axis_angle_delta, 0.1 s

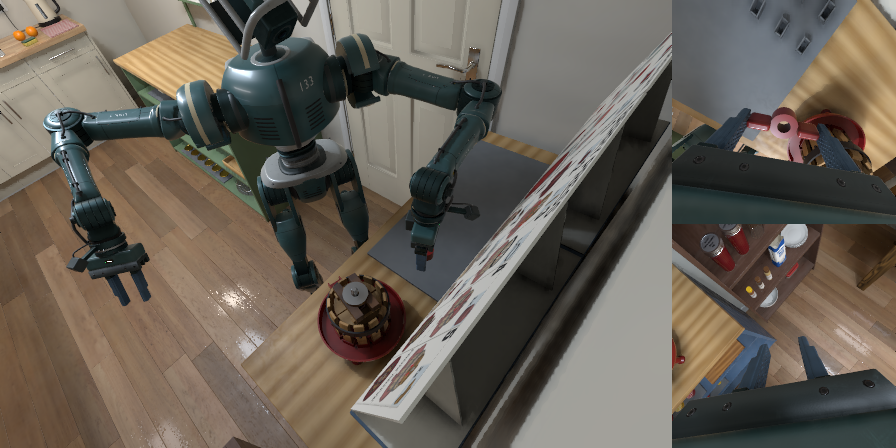R 407 -469 1060, 49 -6 -87, -13 -99 0, 40. L 498 207 1011, 0 0 -100, 80 -61 0, 90. Base. Camera 924 -15 1701, -64 5 -76, 26 95 -16

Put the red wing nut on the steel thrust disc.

right position: 0.0 0.0 0.0
left position: 0.7 -3.1 2.0; rotation: -0.01 -0.01 1.00 8.0; gripper: 8.0
base: 0.0 0.0 0.0
